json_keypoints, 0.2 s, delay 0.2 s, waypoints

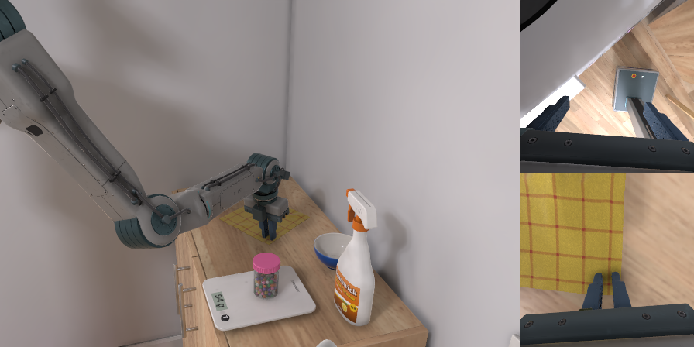R 598 -477 15, 18 -2 -98, -9 -100 0, 13. L 342 339 438, 0 0 -100, 0 -100 0, 110. Camera -370 -948 678, 81 42 -41, 46 -89 1
{"right": {"points": [576.5, -474.4, 133.0, 599.3, -460.1, 14.8, 596.3, -493.2, 14.9]}, "left": {"points": [342.0, 338.8, 558.3, 341.8, 273.8, 438.3, 341.8, 403.8, 438.3]}}

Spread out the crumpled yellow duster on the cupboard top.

{"right": {"points": [500.5, -435.0, 133.1, 522.4, -421.3, 14.7, 519.5, -454.4, 15.0]}, "left": {"points": [342.2, 338.8, 558.4, 342.1, 273.9, 438.4, 342.1, 403.9, 438.5]}}
